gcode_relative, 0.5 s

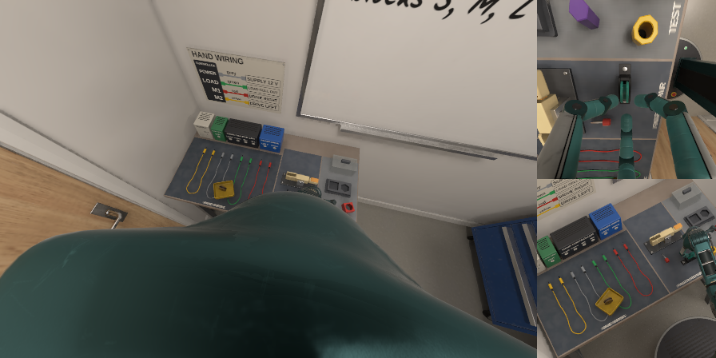R 358 -88 78, 0 0 -100, -88 48 0, 27, tips 0 -22 152, 19 11 153, -18 11 152. Camera 88 15 883, 41 11 -91, 25 -97 0

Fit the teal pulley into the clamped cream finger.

G91 G1 X4.4 Y2.1 Z-18.5 A0.0 B0.0 C-0.5 S27.7
